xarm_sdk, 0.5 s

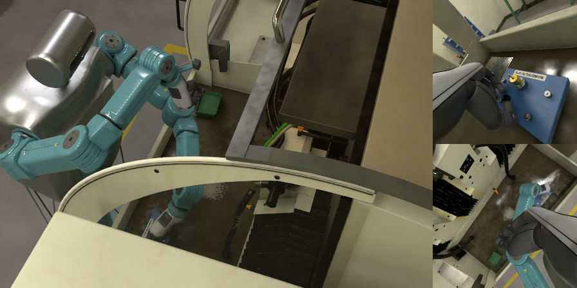R 457 120 471, 13 86 -50, 17 -52 -84, 0, tips 15 48 122, 23 49 125, 8 49 124. L 439 -139 16, 0 0 -100, 41 91 0, 12, tips 17 -28 106, 18 -66 108, 6 -43 74. Base. Camera 964 -867 1666, -25 55 -79, 91 42 0
right.set_servo_cartesian([456.7, 120.2, 470.8, -120.9, -12.3, -1.3])
right.set_gripper_position(0)
right.move_thumb(15.2, 47.7, 121.9)
right.move_index(22.6, 49.1, 124.9)
right.move_middle(7.5, 49.2, 124.4)
left.set_servo_cartesian([439.4, -138.8, 16.3, -179.8, 0.0, 155.5])
left.set_gripper_position(103)
left.move_thumb(17.2, -27.9, 106.4)
left.move_index(17.6, -65.9, 107.9)
left.move_middle(6.3, -43.1, 73.8)
base.move(0.0, 0.0, 0.0)

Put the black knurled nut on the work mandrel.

right.set_servo_cartesian([456.6, 120.2, 470.7, -120.9, -12.3, -1.3])
right.set_gripper_position(1)
right.move_thumb(19.0, 74.1, 106.4)
right.move_index(18.6, 28.0, 112.9)
right.move_middle(5.4, 39.3, 118.6)
left.set_servo_cartesian([439.4, -138.8, 12.3, -179.9, 0.0, 155.5])
left.set_gripper_position(36)
left.move_thumb(17.2, -32.9, 106.3)
left.move_index(17.7, -60.6, 107.4)
left.move_middle(6.3, -43.2, 73.9)
